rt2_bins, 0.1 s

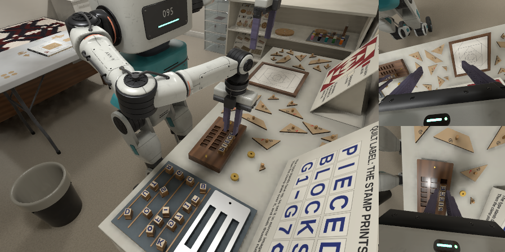R 436 -27 857, 0 0 -100, 100 8 0, 24. L 339 340 1037, 0 0 -100, 0 100 0, 128. Base. Camera 691 -540 1387, -49 56 -67, 77 63 -4

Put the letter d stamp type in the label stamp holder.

0 127 120 128 128 128 121 207 128 128 128 128 128 128 0 128 128 128
